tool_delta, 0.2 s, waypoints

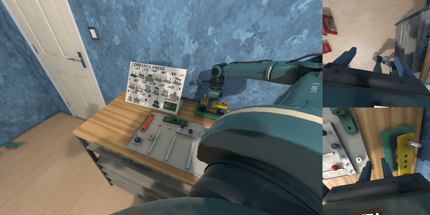R 275 411 539, 0 100 1, 38 -1 93, 28. L -448 280 -38, -14 99 11, 62 0 79, 110. Base. Head -42 38. Camera 1356, 0 62 79, 100 0 0

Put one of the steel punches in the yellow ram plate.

R505453505501500500500 L500500500 B500500500 E500500
